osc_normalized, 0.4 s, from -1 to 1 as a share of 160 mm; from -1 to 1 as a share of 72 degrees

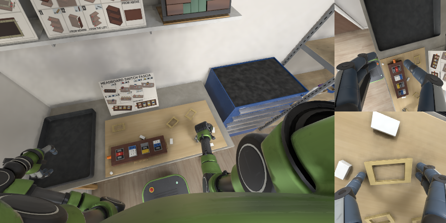R 395 -373 28, 0 0 -100, -38 93 0, 112, tips 0 -65 146, 12 64 146, -12 64 146. L 336 464 380, 20 14 -97, 93 -33 14, 59, tips 0 39 145, 12 -38 147, -12 -38 146. Base. Head -14 59. Camera 98 -16 1010, 50 -12 -86, -24 -97 0

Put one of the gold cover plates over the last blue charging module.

[0.000, -0.002, -0.004, 0.000, 0.000, 0.000, -0.62, 0.000, 0.026, -0.006, 0.000, -0.034, -0.004, 0.000, -0.039, -0.001, 0.000, 0.000, 0.000, 0.000, 0.000, 0.000, 0.06, 0.000, 0.000, 0.000, 0.000, 0.000, 0.000, 0.000, 0.000, 0.000, 0.000, 0.000, 0.000, 0.000, 0.000]
